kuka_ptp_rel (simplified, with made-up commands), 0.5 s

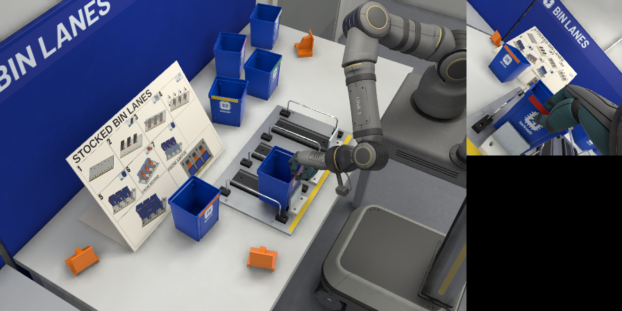R joints -26 64 61 113 -117 94 137, 292 386 126, 34 2 -94, 94 6 34, 0, tips 14 34 103, 18 43 106, 4 43 105. Torso joints 593. Base. Camera -32 1212 1159, 35 -57 -74, -86 -52 -1

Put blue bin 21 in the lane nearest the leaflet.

PTP_REL {A1 -0.54, A2 0.68, A3 -0.84, A4 -0.43, A5 -0.52, A6 -0.21, A7 0.47}
GRIP(0.5)
SET_thumb({thumb_x -2.4, thumb_y -19.9, thumb_z 11.9})
SET_index({index_x 1.6, index_y 14.7, index_z 7.9})
SET_middle({middle_x -0.4, middle_y 4.3, middle_z 2.6})
